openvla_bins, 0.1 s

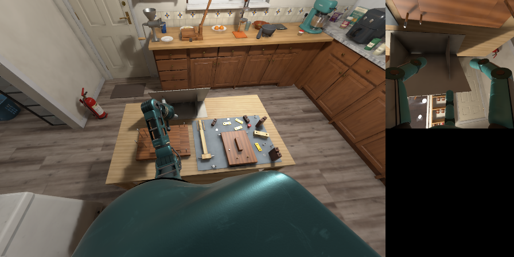R -172 -104 806, -22 -16 96, -90 -34 -26, 96, tips 0 -61 153, 47 27 153, -47 27 153. Base. Head -36 56. Camera 834, 0 -56 -83

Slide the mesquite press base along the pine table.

131 128 130 129 134 104 134 128 130 128 126 127 128 130 127 128 128 128 128 128 128
